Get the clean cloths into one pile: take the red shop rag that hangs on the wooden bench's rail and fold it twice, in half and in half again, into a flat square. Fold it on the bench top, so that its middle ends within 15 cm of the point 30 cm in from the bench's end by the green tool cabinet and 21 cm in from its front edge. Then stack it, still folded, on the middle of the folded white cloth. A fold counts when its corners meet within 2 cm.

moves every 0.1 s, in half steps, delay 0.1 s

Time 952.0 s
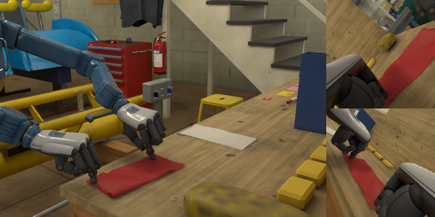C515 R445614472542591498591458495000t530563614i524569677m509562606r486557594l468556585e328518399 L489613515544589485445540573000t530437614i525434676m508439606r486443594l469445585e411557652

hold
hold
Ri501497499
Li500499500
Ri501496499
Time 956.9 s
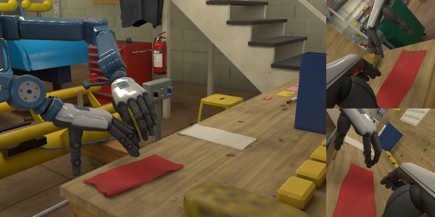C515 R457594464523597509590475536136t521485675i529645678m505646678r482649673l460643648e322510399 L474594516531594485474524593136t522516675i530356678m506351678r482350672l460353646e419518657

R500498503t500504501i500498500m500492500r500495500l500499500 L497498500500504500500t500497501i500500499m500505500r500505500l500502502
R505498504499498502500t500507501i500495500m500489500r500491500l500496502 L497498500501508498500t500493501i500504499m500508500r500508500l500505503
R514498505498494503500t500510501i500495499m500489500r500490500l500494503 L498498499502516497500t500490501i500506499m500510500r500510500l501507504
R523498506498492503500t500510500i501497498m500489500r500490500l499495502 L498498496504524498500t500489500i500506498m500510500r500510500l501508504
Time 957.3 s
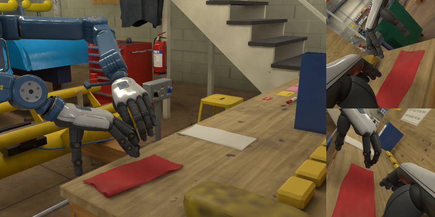C515 R458594464522597508590476537126t521490676i529636680m505638678r482643673l461638650e323510399 L474594516530594484478523595130t522510677i529361679m506358678r482356672l460357648e419516657

R528498503496492505500t500510500m500489500r500490500l500494503 L501498496504526498500t500490500i500506499m500511500r500511500l500507503
R526496504496492505500t500510500i500497499m500489500r500489500l500494503 L501496496502526497500t500490500i500508500m500511500r500511500l500508504e501524488
R525496503498492503500t500511500i500494500m500489500r500489500l500494502 L498498496502526497500t500490500i500510500m500511500r500511500l500508503e498564499
R528498505498490503500t500511500i500491500m500489500r500489500l500491501 L497498498504528498500t500489500i500511500m500511500r500510500l500507503
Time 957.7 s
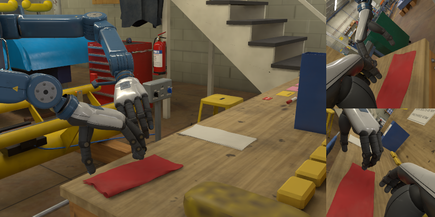C515 R464594465518598508588481543104t522503677i530633678m505624678r482629673l461630654e330513399 L474595514529594481498520598105t522497677i529370678m506371678r482370672l461367653e419513654

R530498507496490505500t500511500i500489500m500489500r500489500l500490500 L498500496504532498500t500489500i500510500m500511500r500510500l500507502
R531496508496490505500t500511500i500489500m500490500r500489500l499492499 L499500492505534496500t500489500i500510500m500511500r500511500l500509501
R533498506496490505500t500511500i500489500m500495500r500489500l499492500 L499502492505534496500t500489500i500511500m500511500r500511500l500510500
R530498509496490505500t500510500i500489500m500495500r500489500 L494498488505534496500t500490500i500511500m500511500r500511500l500510500
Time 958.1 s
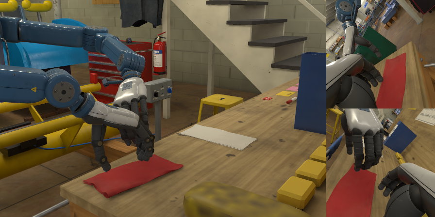C515 R471595466513599507585485551077t522517677i530620678m506611678r482615673l461617655e339516401 L474595512526594478523516596078t522484677i529384678m506385678r482384672l461378655e419527651

R528498515495490504500t500509500i500489500m500495500r500495500l500494500 L489500485505534496500t500490500i500505500m500505500r500505500l500510500
R525498520494488505500t500502500i500495500r500496500 L484502481505534496500t500498500i500505500m499504500r500505500l500505500e498516434
R520500524495488506500t500502500i500495500l500497500 L482504480505534496500t500498500l500505500e499500430
R520502524496490505500i500498500 L482500477505534496500t500501500i500501500m499500500e495496428
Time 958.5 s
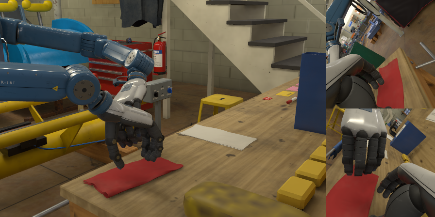C515 R477595469508600505581491558060t522526677i530609678m506605678r483607673l461610655e348520403 L472596508522594474548513587060t522475677i529393678m506394678r482392672l461389655e418533642

R519502526495490504500t500506499i500496499m500498499 L480500476506534495500t500494499i500502500m500501500
R519500526495490504500t500501500i500498500m500501500 L480502476506532495500t500498500
R518498523496490505500t500502500i500498500m500499500 L482502477505528496500t500497500
R513498519498494503500t500499500i500500501m500501500 L486500485504522498500t500492500i500505500m500503500
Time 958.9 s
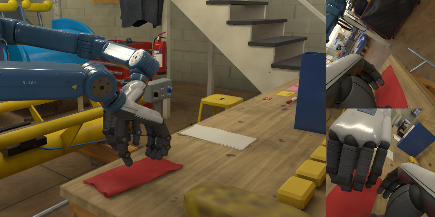C515 R481596474503600502576496565055t522529676i530605678m506605678r483606673l460609655e357523407 L468597502518594472569508572056t522472676i529395678m505395678r482394672l461391655e418533629

R508498513499496502500 L490498490504514498500t499500500i501500500m500500501
R501498508t500499500m500501500 L492498497504506498500t500502500m500499500
Ri500500499 Li500497500
hold
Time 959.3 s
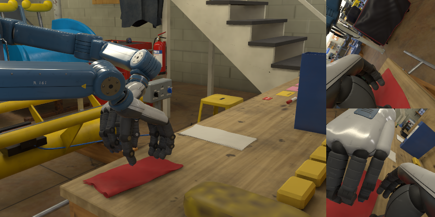C515 R483597476502600502574498567056t522528676i530605679m506605678r483606673l460609655e362524409 L467597500516595472576506565054t521471676i530396678m505395678r482394672l461391655e416533621

L498498503500500500500t500501500
hold
L497498500
R499508504 L497506498
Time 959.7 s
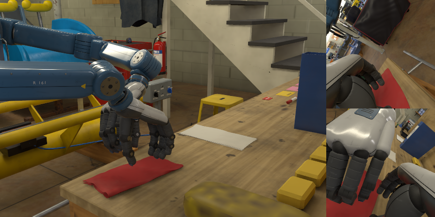C515 R483597476502600502574498567056t521528676i530605678m506605678r483606673l460609655e362524409 L467597500516595473576506565056t521472676i530395678m505395678r482394672l461391655e416533620

R499520504 L496520495
R503536507 L495538489
R504548508500498500500 L498548486e483524458
R501550508 L497546490e485520462
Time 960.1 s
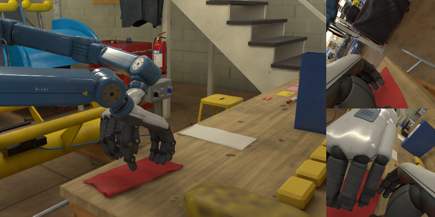C515 R484603477502600502574498567056t521528676i530605678m506605678r483606673l460609655e363526409 L467604498516595473576506565056t521472676i530395678m505395678r482394672l461391655e415536617

R498542506 L496540495e485520472
R498530503 L496532499
R498524503 L496522502
R498514503 L498518503
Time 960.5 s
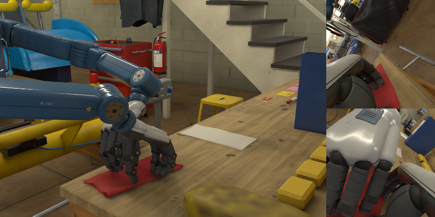C515 R484612477501600502574498567056t521528676i530605678m506605678r483606673l460609655e365529410 L467612497516595473576506565056t521472676i530395678m505395678r482394672l461391655e413540613

R497514500 L498520503500498500500
Rt501502500r500498500l500498500
R499514502t501506500i500498500m500499500r500495500l500495500 L500518500
R499514502t501509500i500496500m500498500 Lt503497500i500501500m500501500r500504500l500504500
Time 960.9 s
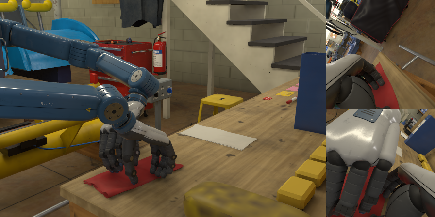C515 R484613477501600501574499567056t521528676i530605678m506605678r483605673l460608655e366530411 L466612497518595474575504566055t518472676i529395678m505395678r482394672l461391655e413540613

Lt503493500i500503500m500502500r500506500l500506500
Rt501508499m500498500r500498500l501498500 Lt503492500i500504500
Rt501505500m500498500r500497500l501497500
Rt501503500l500497500 Lt503494500r500501500l500501500
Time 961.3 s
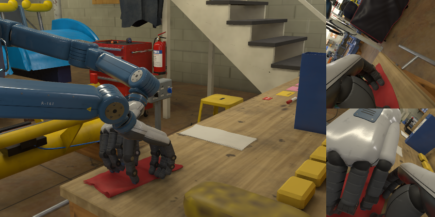C515 R484613477501600500574499567049t521532676i530601678m506603678r483600673l461604655e366530411 L467612497518595474575504566053t518470676i529395678m505396678r482399672l461397655e413540613

Rt500501500 Lt503496500m500501500r500501500l500501500
Rr500499500l500498500 Lt503498500i500503500l500502500
Rt500501500 Lr500501500
Rt500500501i500501500 Lt503499500r500501500
Li500502500
Lt503500501
Rt501503500i500499500m500499500r500499500 Lt504497500i500503500
R497512500t501513497i500493499m500496499 L499516502t504486498i500508499m500503499
Rt502525494i500487497m500493498 Lt505475495i500514497m500506498
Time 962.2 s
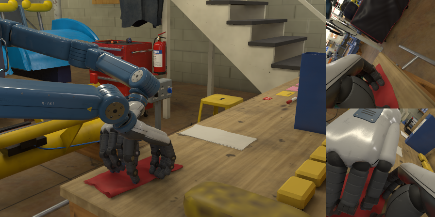C515 R484613478501600500574499567049t521532676i530602678m506602678r483597673l461600655e366530411 L466612497517595473575505566052t518470676i529396678m505397678r482401672l460399655e413540613

Rt503531492i499485497m500492498l500499500 L499514502t506469492i500518496m501508498r500501500
Rt502523494i499488498m500493499r500498500l500497500 Lt504477494i500518497m501507499r500503500l501502500
Rt501513497i500491499m500494500r500496500l500495500 Lt502488497i500514498m500507500r500505500l501505500
Rt500507498i500492499m500494500r500494500l500494500 Lt500494499i500511498m500506499r500505500l500506500
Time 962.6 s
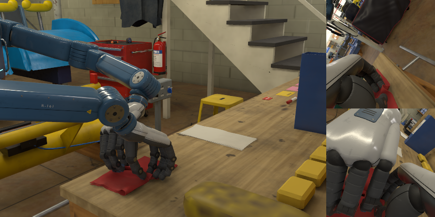C515 R485614478502600502574498567008t524561669i529587675m506593675r483596673l461599655e366530411 L466613496516595472575507566012t523440669i529409675m506405676r482402672l461399655e413541613

Rt501506498i500492498m500494499r500494500l500494500 L503510507t500495499i500511498m500506499r500506500l500506500
Rt501507498i500492499m500494500r500494500l500495500 Lt500495499i500510498m500505499r500505500l500505500
Rt501508498i500491498m500495500l500496500 Lt501495499i500509499m500504500r500505500l500505500
Rt500509497i500490498m500496500r500496500l500497500 Lt501494498i500510498m500504500r500504500l500504500
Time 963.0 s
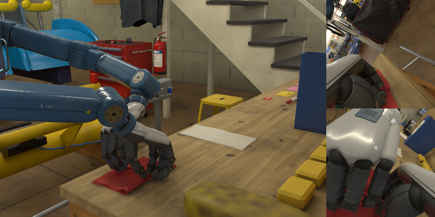C515 R484613478502600502574497567000t524563669i529584675m506586675r483589673l461592655e365530411 L466613496516595472575507566000t523435669i529415675m506413675r482410672l461406655e413541613

Rt500511496i499489497m500495499r500496500l500496500 Lt501493498i500511498m500504500r500504500l500504500
Rt501512496i499488497 Lt501492497i500511497m500504500l500503500
Rm500496499r500497500l500497500 Lt501491497i500512497m500504500r500503500l500503500
Rt501513495i500487496m500496499r500498500l500498500 Lt501490496i500513496m500504499r500503500l500503500
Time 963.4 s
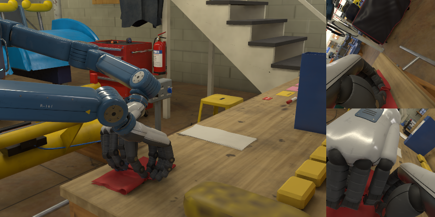C515 R484613478502600502574497567000t524563671i529583676m506582675r483584673l460587655e365530411 L466612496516595472575507566000t523435670i528416676m506417675r482414672l461412655e413541613

Rt501514495i500486496r500497500l500497500 Lt501489496
Rm501496499 Li500514496m500503499r500502500l500502500
Rt501515494 Lm500503499
Rt501516494i499485495m500495499r500498500l501498500 Lt501488496i500515496m500504499r500502500l500501500
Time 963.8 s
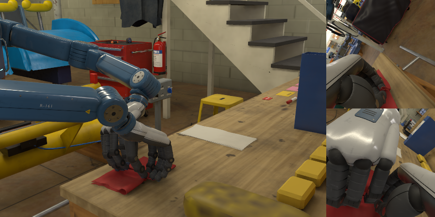C515 R484613477502600502574497567000t524564672i530583677m506580675r483581673l460584655e365530411 L466612497516595472575507566000t523435670i529415677m506419675r482418672l461415655e413541613

Rm500495499 Ll500501500
Ri499484495 Lt501487495i500516495m500504499l500502500
Rt501517493m500495499r500498500l500498500 Lt501486495i500517495m500504499r500502500l500502500
Ri499483494m500495498 Lt501486494l500502500
Rt501518492i499483494m500494498 Lm501504499
Ri499482494r500499500l500499500 Lt501485494i500518494m501504499r500502500l500502500
hold
Rt501519492 Lm500504499
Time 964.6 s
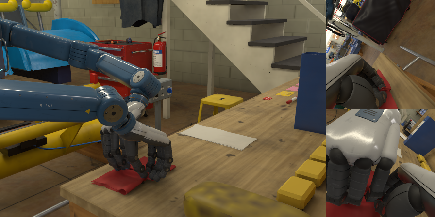C515 R484613478502600502574497567000t524563672i529583678m505578676r483577673l461580655e365530411 L466612497515595472575507566000t523435672i529416678m506421676r482422672l460419655e413541613

Rt501518493r500499500l500499500 Lr500501500l501501500
R497504500t501517493i499484494 L499510504t501486494
R496496499t501516493 L499502504t501487495i500517495l500501500
R497482500t500515494r500499500 L499488504t500488496r500501500
R496466499e503486500 L498472503l500501500
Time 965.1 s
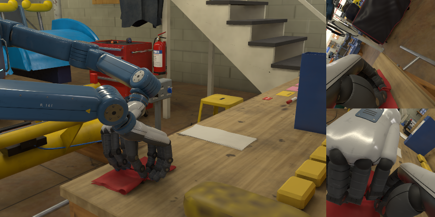C515 R484612477502600502574497567000t524563673i529583678m505578676r483576673l461579655e365530411 L466612497516595473575507566000t524435672i530416678m506423676r482423672l461420655e413541613

R493446500t500514495i500485495m501496499 L493450500t500491496i498515495r500502500l500501500
R491434496498500499500 L487436498t499497499i498511496m500501500l500502500
R489426492l500499500 L486426495t499501501i499509498m500500501e505460494
R489424487i499484495m500495498r500499500 L485424489e503460485
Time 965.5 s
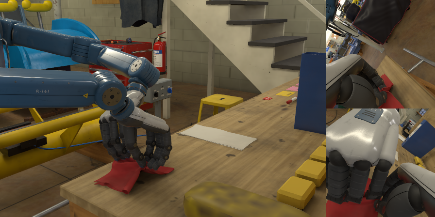C515 R483601476502600501574498567000t524563673i530583679m506578677r483576673l461579655e363526409 L466601496517595473575506566000t523436673i530417678m506423676r482425672l461422655e415536616

R487424483 L483422486t500497499i500510497e501462481
R482430480t500515494l500499500 L480430483m500501500r500501500l500501500e500466480
R478440476i498484494r500499500 L475440477499498502500t500496499e498470479
R475454472l500499500 L471454472
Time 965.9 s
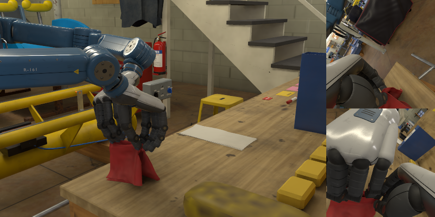C515 R480586472503600501574497567000t524563674i531582679m506577677r483575673l461578655e358521407 L462586492517595473575505566000t522439674i530420678m506424677r482425672l460423655e416526616

R480470476 L474472474500498500500t500495499
R484484484 L481484482t500496499i499507498r500501500
R490494493 L492494494498498499500t501494498i499508498m500501500
Lt501495499
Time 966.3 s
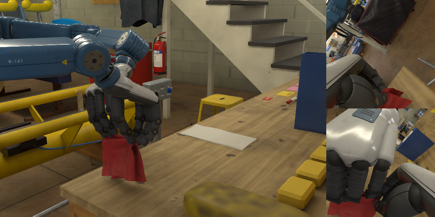C515 R477580467502600501574497567000t524563674i530582679m506577677r483574673l461577655e353519405 L458580487517595474574505567000t522439675i530420678m506424677r482426672l460423655e416522613

Lt501494498l500501500
L495498504r500501500
Li499508497m500501500l501502500
hold
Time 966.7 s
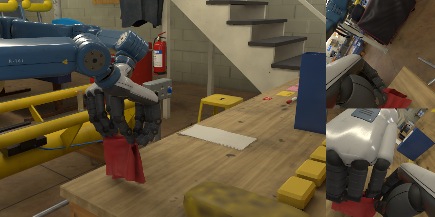C515 R477580467502600501574498567000t524563674i530582679m506577677r483574673l461577655e353519405 L458580487517595473573506568000t522440675i530420679m506424677r482427672l460424655e416522614

hold
hold
hold
hold
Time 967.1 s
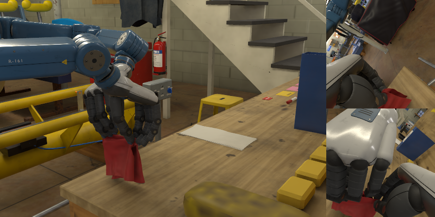C515 R477580467502600501574498567000t524563674i530582679m506577677r483574673l461577655e353519405 L458580487517595473573506568000t521440675i529420679m506425677r482428672l461426655e416523614

hold
hold
hold
hold
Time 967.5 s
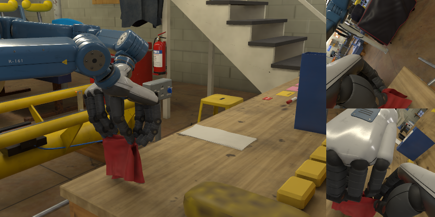C515 R477580467502600501574498567000t524563674i530582679m506577677r483574673l461577655e353519405 L458580487517595473573506568000t521440675i529420679m506425677r482428672l461426655e416523614

R504502508 L504502508
R511508515 L512506518
R522514528 L524514532
R531520539 L532522541
